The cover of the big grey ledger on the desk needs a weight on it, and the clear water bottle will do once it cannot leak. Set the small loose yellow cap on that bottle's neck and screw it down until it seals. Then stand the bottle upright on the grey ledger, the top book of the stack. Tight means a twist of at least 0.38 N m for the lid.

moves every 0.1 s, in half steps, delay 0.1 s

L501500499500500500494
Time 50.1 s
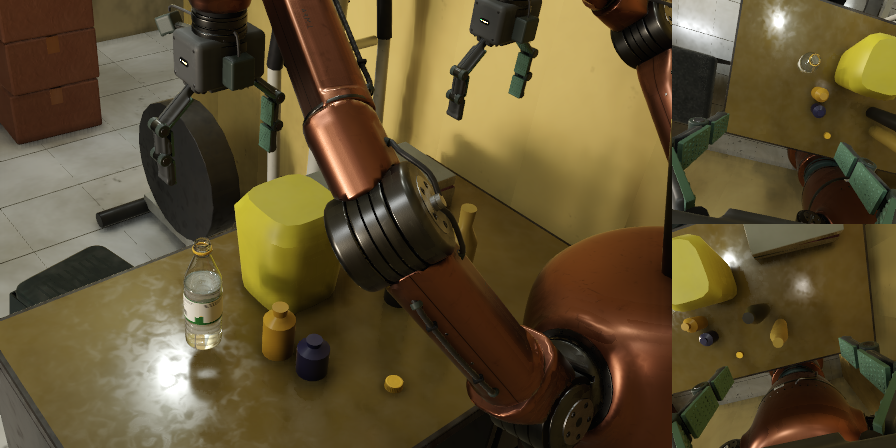C536 R572640537500600500577500564138e643615567 L473633466500600500577500564138e521609403

L503500500
L507502502500500500487
L514506503
L524510505500500500492
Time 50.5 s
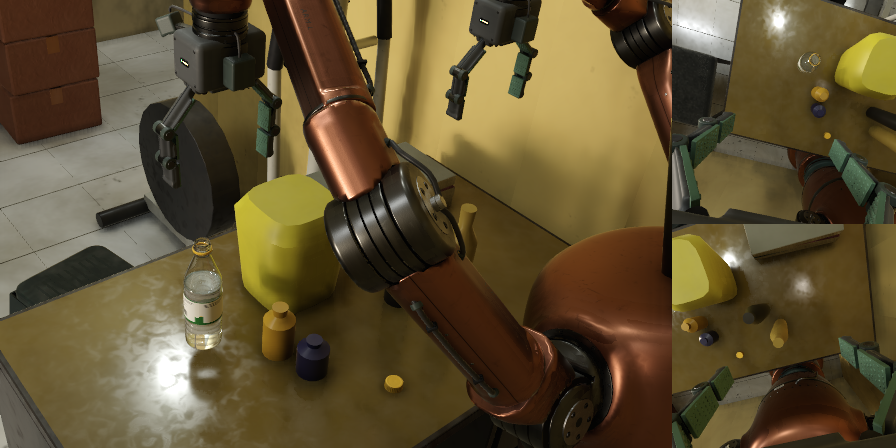C536 R572640537500600500577500564138e643615567 L473633466500600500577500564125e521609403

L537516507499502499500
R501498499 L546520509499502499491
L558526512497502497500
L567532516497502497491
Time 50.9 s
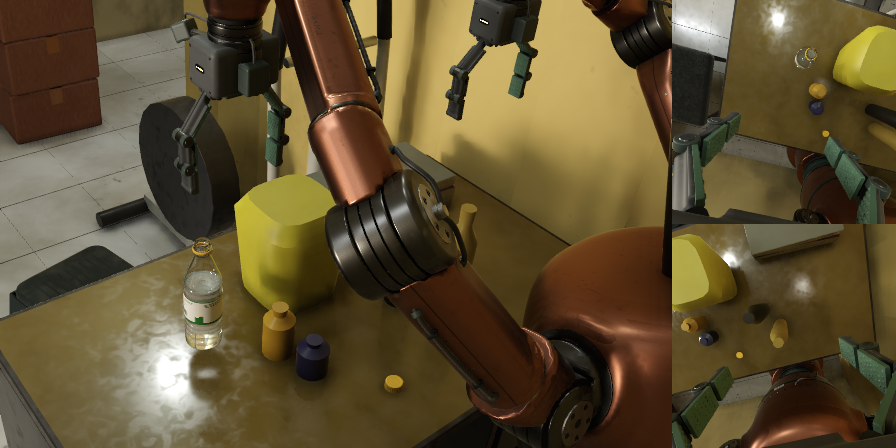C536 R572640537500600500577500564138e643615567 L479636467500600499578500563113e522609400

L576540517497502497500
L583546516497504497491
L590554514497504497500
L597562516497504497490
